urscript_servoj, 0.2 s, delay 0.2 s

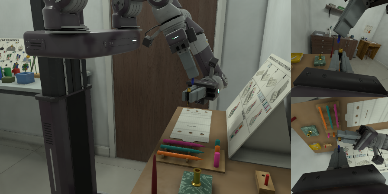R joints -11 6 44 113 3 -8 -1, 425 -120 1045, 42 8 -90, -16 99 1, 5. L joints -12 68 63 17 -91 -91 -148, 416 -113 973, -23 -97 0, -97 23 1, 11. Torso joints 837. Camera 560 -763 1170, -38 88 -29, 92 40 0
servoj([-0.1928, 0.1002, 0.7657, 1.9674, 0.0521, -0.1348, -0.0222]) # right
rq_move(241) # right
servoj([-0.2048, 1.1943, 1.0977, 0.3020, -1.5946, -1.5825, -2.5856]) # left
rq_move(226) # left
set_torso([0.837])

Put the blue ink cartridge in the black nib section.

servoj([-0.2107, 0.1019, 0.7836, 1.9801, 0.0583, -0.1608, -0.0160]) # right
rq_move(255) # right
servoj([-0.2049, 1.1911, 1.0999, 0.3032, -1.5945, -1.5818, -2.5864]) # left
rq_move(255) # left
